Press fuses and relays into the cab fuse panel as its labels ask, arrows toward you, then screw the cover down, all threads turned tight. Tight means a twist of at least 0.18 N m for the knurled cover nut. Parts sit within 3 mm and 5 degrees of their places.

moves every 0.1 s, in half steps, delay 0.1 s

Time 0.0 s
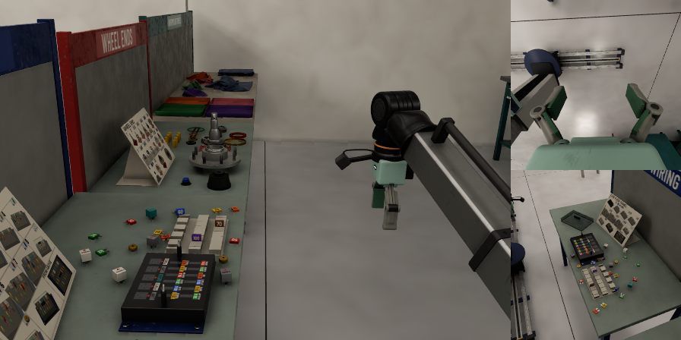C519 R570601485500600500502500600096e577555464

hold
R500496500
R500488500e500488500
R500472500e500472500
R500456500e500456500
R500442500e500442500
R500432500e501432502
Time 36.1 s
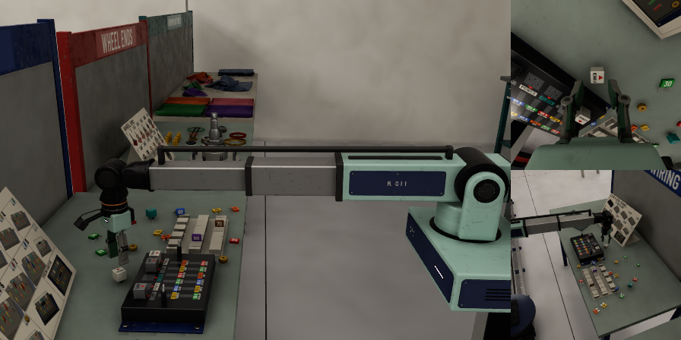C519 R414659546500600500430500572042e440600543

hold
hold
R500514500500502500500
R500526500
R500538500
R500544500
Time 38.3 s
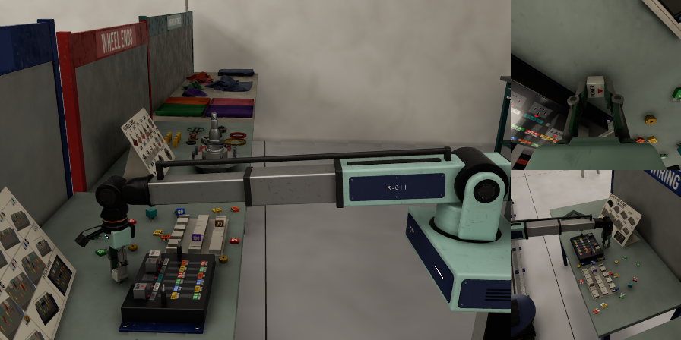C519 R414670546500600500432500573026e439611544

R500454500
R501452502
R501466502
R500482500
hold
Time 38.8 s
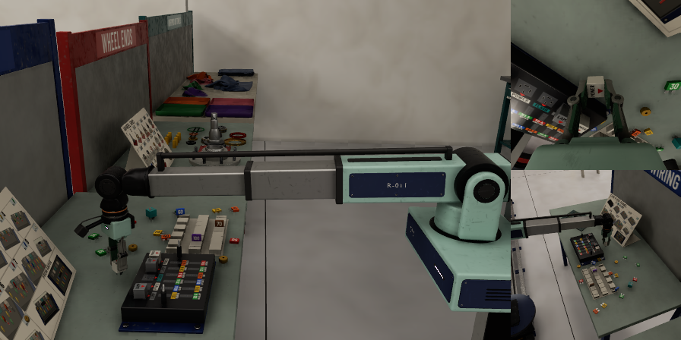C519 R414663546500600500432500573026e439604544

hold
hold
hold
R508472493501526502500
R518448482500556504500
R530436468499592507500
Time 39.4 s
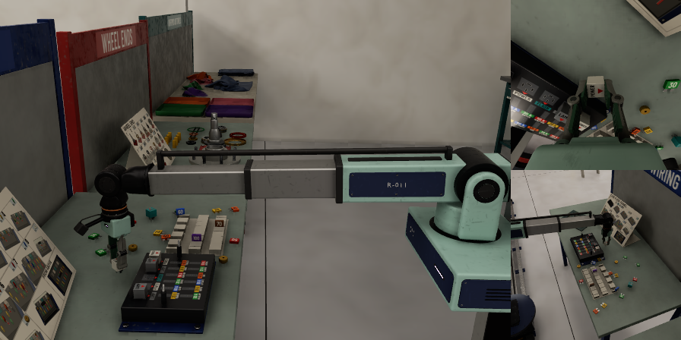C519 R414662546500600500434500575026e440603544

R540442460499618507500
R544458454496634506500
R547470451494642502500
R547478451494646500500
R547486451494648500500
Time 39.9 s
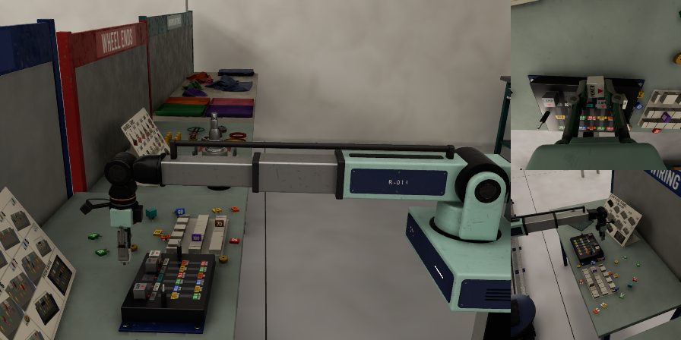C519 R422652539496600501503500600026e449594537

R547494451494648500500
R549502450493646499500
R548512452495640498500
R543520457496632495500
R535532464498608494500
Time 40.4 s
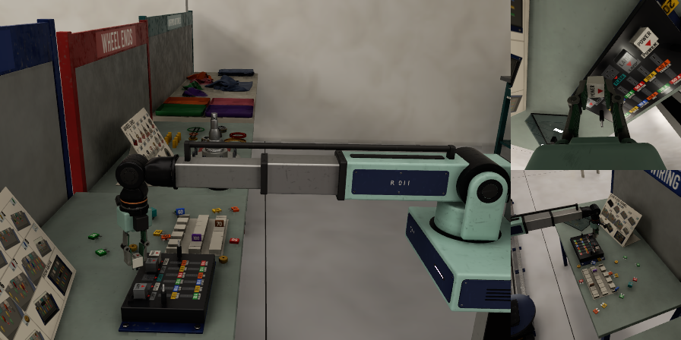C519 R431650529496600500585503552026e458593528

R527538472497582493500
R517532484498552494500
hold
R503508497
hold
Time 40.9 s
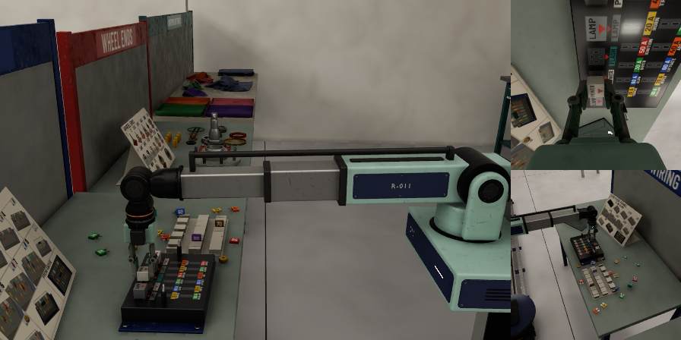C519 R436656524500600500600500500026e461598524

hold
hold
R500506500
R500512500
R500518500
R500520500
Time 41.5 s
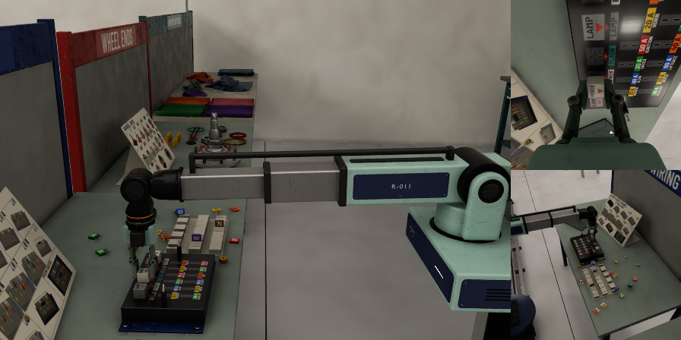C519 R436657524501600500600499499026e461599524

R500520500
R500520500
R500524500
R500528500
R500526500
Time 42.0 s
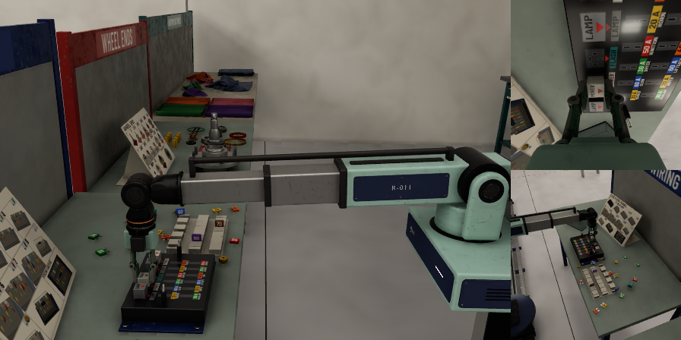C519 R436660524500600500600500499026e461602524

hold
hold
R500506500
R500496500500500500500
hold
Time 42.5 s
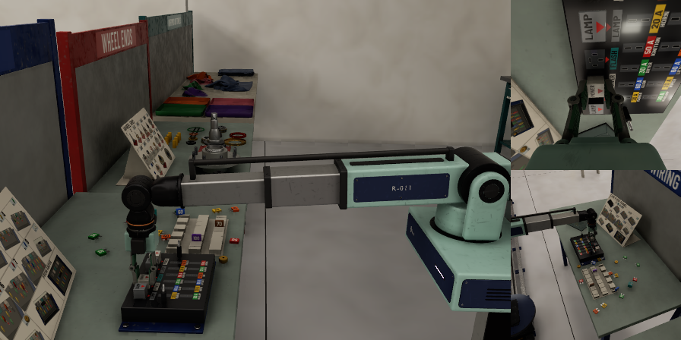C519 R436662524500600500600500499026e461603524

R500494500
hold
hold
R500494500500500500514
R500494500500500500510
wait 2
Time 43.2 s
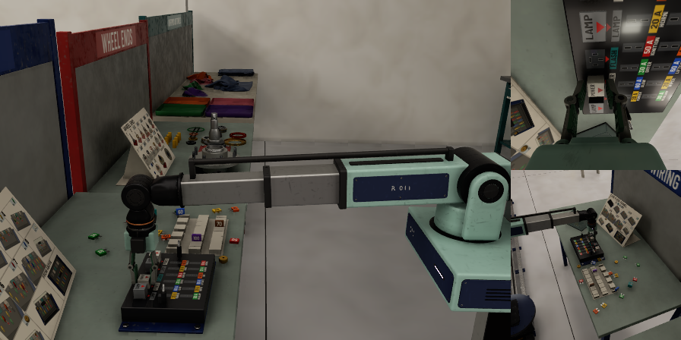C519 R436661524500600500600500499041e461602524

R500492500
R500472500
R496450523501504502500
R490436560500512504500
R483438606500522506500
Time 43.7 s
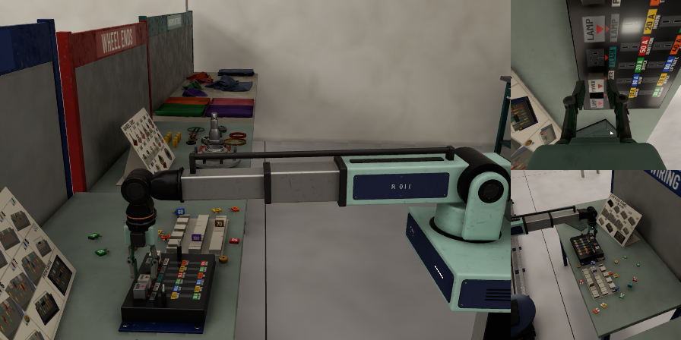C519 R436656525500600500600500498037e461599524

R477452644500528504500
R472468665500532504505
R471480676501532502500
R472488680501534502500
R472494680501534502500
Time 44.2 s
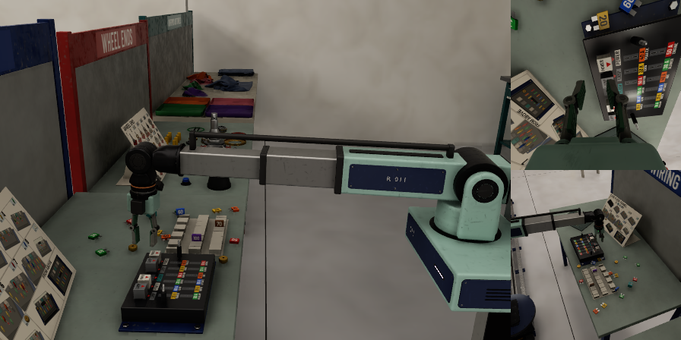C519 R431648554497600500598503478040e458591547

R470498681501534502500
R471502683501532502500
R471504683500530500500
R473506682500530500500
R473510682502530499500
